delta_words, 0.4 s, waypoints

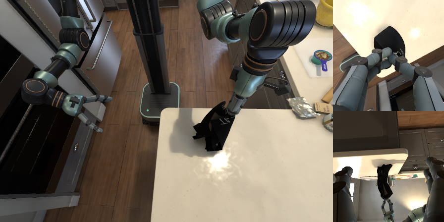R -315 538 288, 74 67 -5, 7 0 100, 126, tips 0 -75 146, 12 74 147, -12 74 147. L 164 402 213, -6 99 -16, -56 -17 -81, 0, tips 0 9 146, 12 -2 148, -12 -3 146. Camera 1586, -8 88 47, 100 9 0

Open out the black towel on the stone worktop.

R right 0 tipaway 0 L right 4 near 1 tipaway 1t500494497i500507497m500504499
